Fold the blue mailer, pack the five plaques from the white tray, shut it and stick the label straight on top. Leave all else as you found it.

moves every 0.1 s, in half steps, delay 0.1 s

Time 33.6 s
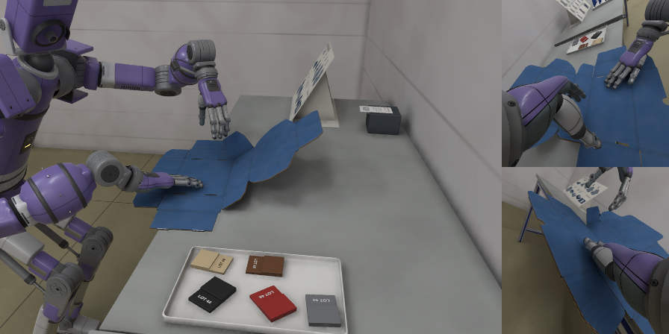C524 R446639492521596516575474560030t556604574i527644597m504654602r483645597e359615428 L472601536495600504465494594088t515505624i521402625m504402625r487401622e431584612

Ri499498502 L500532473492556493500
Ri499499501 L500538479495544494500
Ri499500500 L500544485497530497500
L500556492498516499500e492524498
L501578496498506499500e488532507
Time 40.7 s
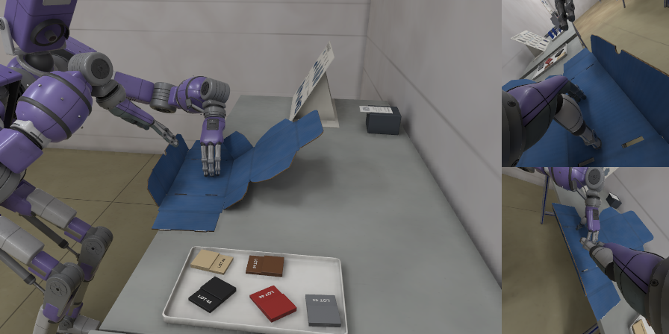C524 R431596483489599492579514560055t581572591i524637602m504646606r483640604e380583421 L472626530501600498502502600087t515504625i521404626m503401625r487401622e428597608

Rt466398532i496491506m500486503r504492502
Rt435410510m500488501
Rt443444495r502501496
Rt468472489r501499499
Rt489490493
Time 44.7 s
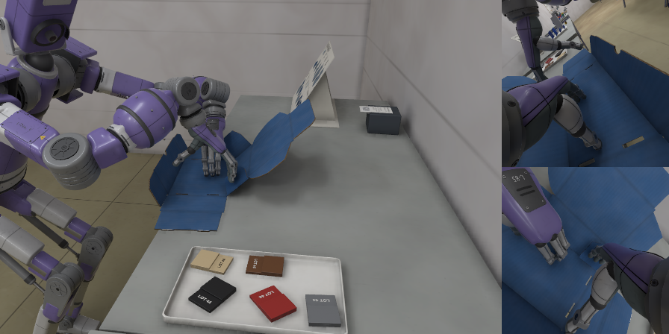C524 R469613494471596496595529511096t515474615i522620616m504620617r488620613e408587448 L472626530502600498501502600088t515506625i521404626m503403625r487401622e428597608

R480460464501496498500i498501500 Lt500493501i500502500m501501501
R481454473502498494500i499500500 Lt500490501i500503500m501502501
R484448485502502492500i499499500
R486446491500504492500i500499500e495472484 Lt500492501i500502500m501501501
R488448492500504494500e493466481 Lt500494501i500501500
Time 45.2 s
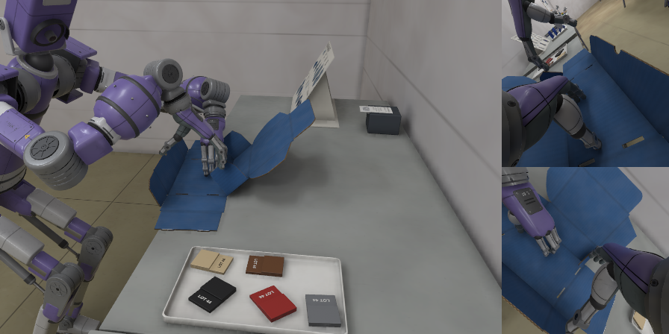C524 R464600489477597497597523512096t515474615i521619616m504620617r488620613e404582441 L472626530502600499502501600088t515506624i521404625m502402624r487401622e428597608

R491466495501502496500e494470486 Lt500495501i500500501m502501501
R499486498e495480490 Lt500496501i500499500m502500501
R502496499 Lt500497501
R502502499 Lm501500501
Lt500498500
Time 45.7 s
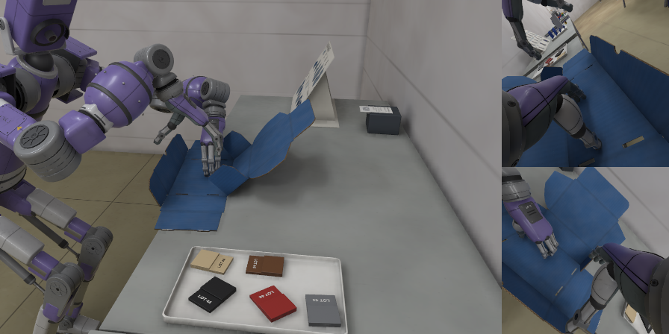C524 R463595488479598498597521511096t515474615i521619616m504620617r488620613e403578438 L472626530502600499502501600088t515506625i521404626m503402624r487401622e428596608

hold
R506504502501504498500t500498498i500502498m500502498r500502498 Li500498500
R536524513499520491500t500492494i500508494m500507493r500508494
R570546526499538483500t500489491i500510491m500510491r500510491
R571552528500540481500i500508493
R549548524499532483500 Lt500498501
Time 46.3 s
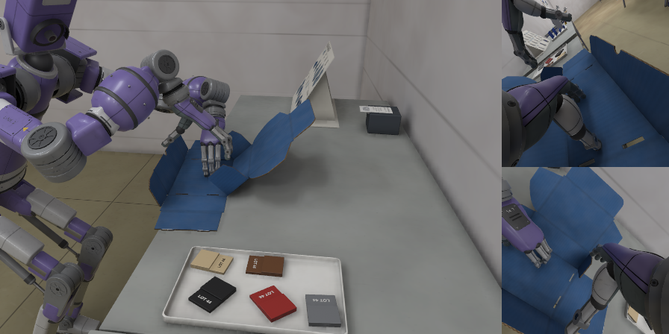C524 R472601491487599501599513492096t515465608i521627609m504628610r488628607e407582444 L472626530502600498502502600090t515507624i521402626m503403624r487401622e428597608

R514544515499518489500 Lm501499501
R483540507499508496500
R464522501501500498500
R456502499 Lt500497500i500501500
R454498500499498502500e484498478 Lt500496500m501499501
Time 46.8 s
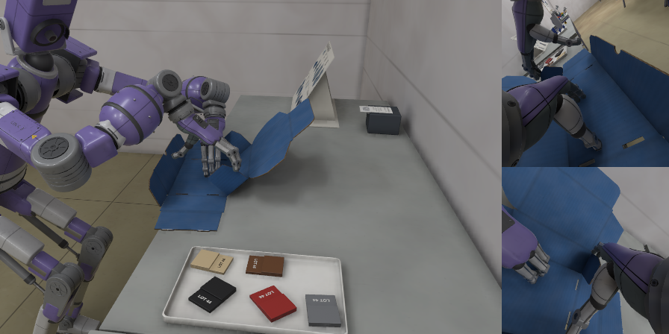C524 R471610494494600501598506481096t515464606i521630607m504632607r488631604e404587442 L472626530502600499502501600089t515506624i521402626m503403624r487401622e428597608

R453502502e484498478
R458506502499498502500
R462512501500498500500m501497502 Lt500497501
R466516500501498498500
R473520500499498496500
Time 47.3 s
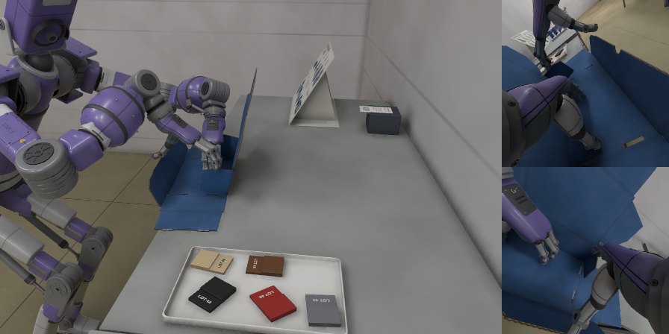C524 R459610494496600501598505483096t515464606i521630607m504632607r488631604e399588437 L472626530502600499502501600089t515507624i521402625m503402624r487401622e428597608

R485524500497498489500m500497502
R496526501497500482500m500497502
R504518507499510489500
R508510515500522500500
R511506520501528504500m499495503
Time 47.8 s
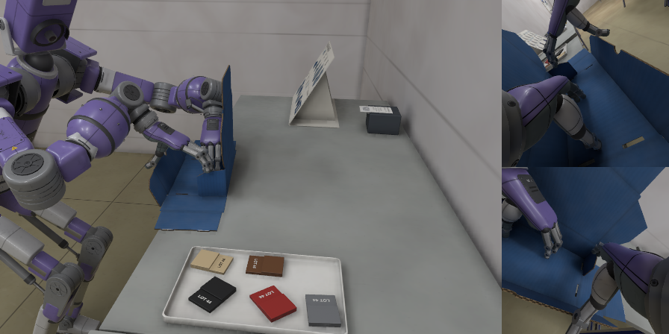C524 R456614495507600499597493478096t515464606i521630607m505632607r488631604e398592438 L472626530502600499501501600089t515507624i521402625m503403624r487401622e428597608

R513506521500530506500m499495503e539488537
R513506519500530506500m499494503e536476532
R514508517501528504500e532476531
R516508517501528504500e530478530
R516508515501526504500e529476530
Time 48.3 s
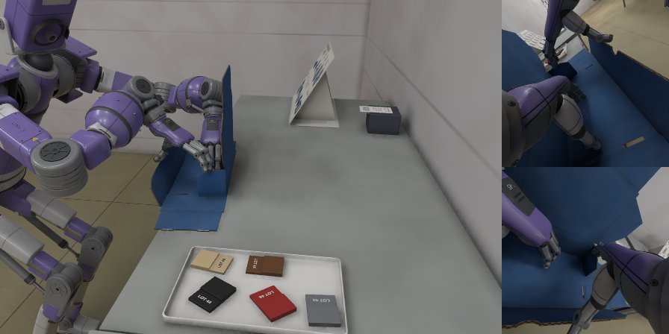C524 R458614500505600498588494454096t513464606i521630607m505632607r488631604e408587446 L472626530502600499501501600089t515506624i521402625m503402624r487401622e428597608

R512510510501518502500t503500500m498494503e519480520
R507510504501510502500m499494504e510486509
Rt504500500e505494506
Rt505500500m498495504
hold
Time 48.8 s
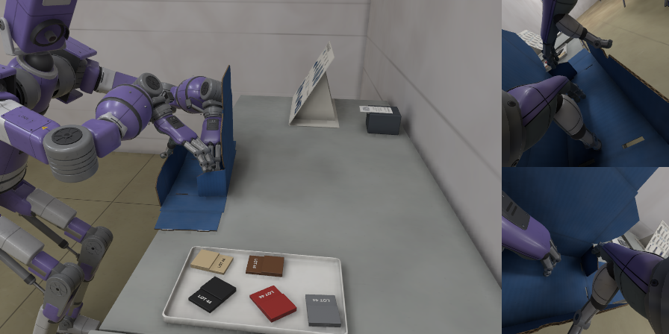C524 R460613502505600497583494444096t513463606i521630607m505630608r488631604e410583449 L472626530502600499501501600089t515506624i521402625m503402624r487401622e428597608

Rt505500501
hold
Rt504501501 L499526504i501500500
L500506500503498503500t500498500i500499500m501499501r500499500
L499478496503494503500t500497500i500502500m501504501r500502500
L500436494t500492500i500508500m501510501r500508500
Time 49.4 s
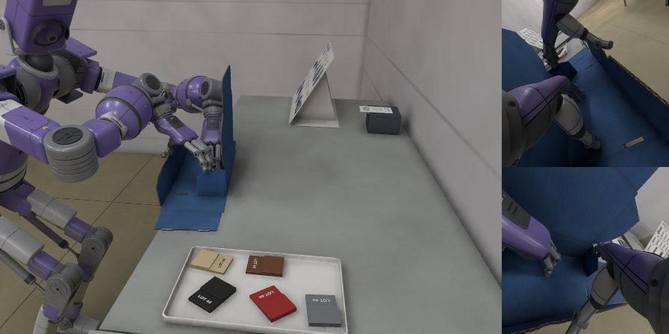C524 R460613502505600497583494445096t516463606i521630607m503630608r488631604e410583449 L472624530501600500499500600087t515504624i521402625m503402625r487401622e428596607

Rm499495503 L501404498t500488500i500512500m501513500r500512500
L496408505500494500500t500494500i500503500m501500500r500507500
L489428515499486502500t501484500i500507500m500504500r500506500
L475456532499476502500t500499500i500502500m500502500r500501500
Rm500495503 L465476546500464500500t500498500i500504500m500505500r500503500e475494568
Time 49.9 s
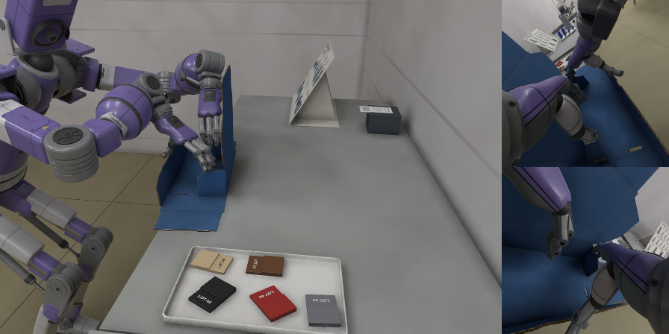C524 R460613502505600497583494445096t516463606i521630607m503630608r488631604e410583449 L468603535500600500485500599061t515490625i521414625m504414625r487413622e430587611

L461490551500458500500t500492499i500505500m500503500e466498577
Rt502501501 L461494553500458500500t501476497i500513499m500506499
Rm500496503 L461494551499460502500t500502500i500501500m500501500
L462496549499460502500i500496500
L462500549499460502500t499515501
